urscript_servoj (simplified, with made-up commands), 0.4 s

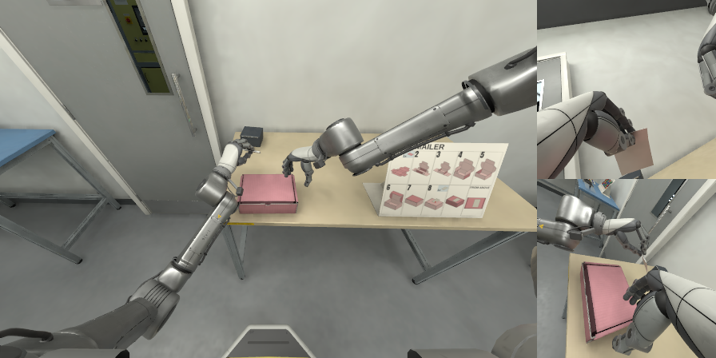R joints 110 56 -132 120 35 -16 81, 594 -102 182, -3 -1 -100, 69 72 -3, 65, tips 12 11 134, 25 92 135, 6 92 136, -11 95 132. L joints 18 13 -23 99 -24 -10 50, 720 74 210, 79 -44 -43, -44 8 -89, 0, tips 18 -45 134, 25 -57 135, 7 -58 135, -12 -60 130. Torso joints 817. Base. Head 0 45. Camera 137 -1 638, 71 0 -71, 0 -100 0
right: servoj([1.9195, 0.9779, -2.3041, 2.1013, 0.6139, -0.2774, 1.4192])
right: rq_move(94)
right: set_thumb([0.012, 0.011, 0.134])
right: set_index([0.025, 0.092, 0.135])
right: set_middle([0.006, 0.092, 0.136])
right: set_ring([-0.011, 0.095, 0.132])
left: servoj([0.3211, 0.2189, -0.4076, 1.7240, -0.4244, -0.1816, 0.8711])
left: rq_move(255)
left: set_thumb([0.018, -0.045, 0.134])
left: set_index([0.025, -0.057, 0.135])
left: set_middle([0.007, -0.058, 0.135])
left: set_ring([-0.012, -0.060, 0.130])
set_torso([0.817])
set_base([0.000, 0.000, 0.0000])
set_head([-0.0002, 0.7844])

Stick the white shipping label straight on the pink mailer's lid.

right: servoj([2.0258, 0.8296, -2.5529, 1.8281, 0.5724, 0.2242, 1.3190])
right: rq_move(127)
right: set_thumb([0.012, 0.017, 0.134])
right: set_index([0.024, 0.084, 0.135])
right: set_middle([0.006, 0.083, 0.136])
right: set_ring([-0.011, 0.087, 0.132])
left: servoj([0.0904, -0.0476, -0.4276, 1.8542, -0.6375, -0.1433, 0.7401])
left: rq_move(254)
left: set_thumb([0.016, -0.053, 0.131])
left: set_index([0.024, -0.052, 0.133])
left: set_middle([0.007, -0.055, 0.133])
set_torso([0.816])
set_base([0.000, 0.000, 0.0001])
